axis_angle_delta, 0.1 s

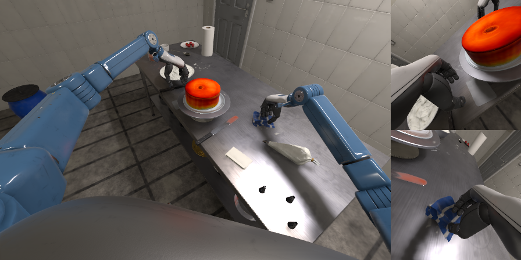R 874 -237 23, 0 -1 -100, 89 45 0, 36, tips 21 38 176, 30 95 178, 6 95 177, -18 96 173, -39 99 155. L 948 332 131, 0 0 -100, -61 79 0, 60, tips 21 -26 176, 30 -107 178, 6 -107 178, -18 -108 173, -40 -111 155. Camera 137 19 654, 65 16 -75, 23 -97 0

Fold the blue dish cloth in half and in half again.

right position: 0.0 0.0 -0.5; rotation: -0.44 0.90 -0.03 0.1; gripper: 3.7; thumb: 0.0 0.0 0.0; index: 0.0 0.0 0.0; middle: 0.0 0.0 0.0; ring: 0.0 0.0 0.0; little: 0.0 0.0 0.0
left position: 0.0 0.0 0.0; gripper: 6.1; thumb: 0.0 0.0 0.0; index: 0.0 0.0 0.0; middle: 0.0 0.0 0.0; ring: 0.0 -0.1 0.0; little: 0.0 0.0 0.0
